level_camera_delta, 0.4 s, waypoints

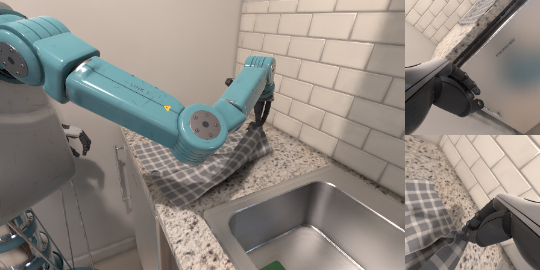R 207 289 680, 3 100 4, 59 -5 81, 0, tips 14 40 125, 22 49 125, 5 44 123. L -453 469 721, 16 98 7, -90 18 -41, 10, tips 15 -34 124, 21 -59 125, 4 -60 125. Camera 1324, 2 46 89, 100 -5 0

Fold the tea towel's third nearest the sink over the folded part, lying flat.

R486516548500515500500t505531484i496479490m500495497 L500500500500500500501t500500500i500500500m500500500
